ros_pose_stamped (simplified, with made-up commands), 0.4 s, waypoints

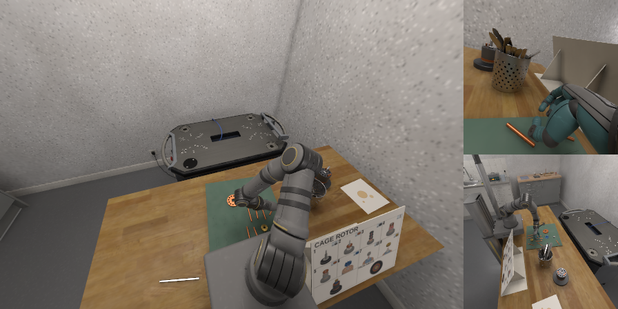R 304 -173 82, 22 -44 -87, -68 -71 19, 5, tips 15 27 91, 15 52 92, 5 36 62. Base. Camera 17 134 817, 67 -21 -71, -30 -95 0
pose: {position: {x: 0.3041, y: -0.1733, z: 0.0825}, orientation: {x: 0.905, y: -0.340, z: 0.185, w: 0.175}}
gripper: {position: 0.0050}
thumb: {thumb_x: 0.0149, thumb_y: 0.0267, thumb_z: 0.0906}
index: {index_x: 0.0152, index_y: 0.0523, index_z: 0.0918}
middle: {middle_x: 0.0050, middle_y: 0.0364, middle_z: 0.0621}
base: {forward: 0.0000, left: 0.0000, turn_left: 0.000}

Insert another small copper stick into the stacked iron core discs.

pose: {position: {x: 0.2868, y: -0.1526, z: 0.0567}, orientation: {x: 0.882, y: -0.414, z: 0.191, w: 0.119}}
gripper: {position: 0.0055}
thumb: {thumb_x: 0.0147, thumb_y: 0.0267, thumb_z: 0.0911}
index: {index_x: 0.0150, index_y: 0.0526, index_z: 0.0918}
middle: {middle_x: 0.0050, middle_y: 0.0372, middle_z: 0.0622}
base: {forward: 0.0003, left: 0.0000, turn_left: 0.000}
